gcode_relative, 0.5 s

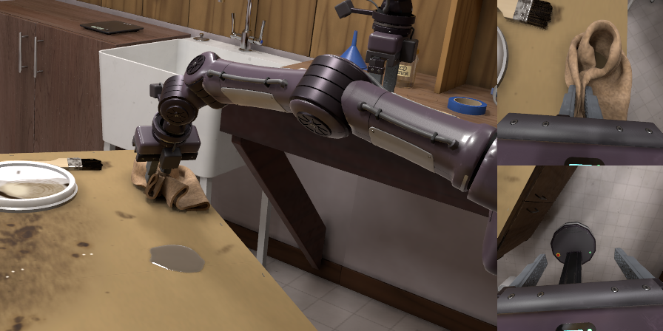R 359 -110 1165, 0 0 -100, 0 -100 0, 110. L 740 -49 954, 36 -35 -86, -71 -71 0, 13. Camera 105 1173 1492, 33 -88 -34, -92 -38 11

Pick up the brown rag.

T1 G91 G1 X0.1 Y-0.4 Z-0.1
T2 G91 G1 X-6.2 Y9.5 Z26.1 A0.0 B0.0 C0.0 S6.8
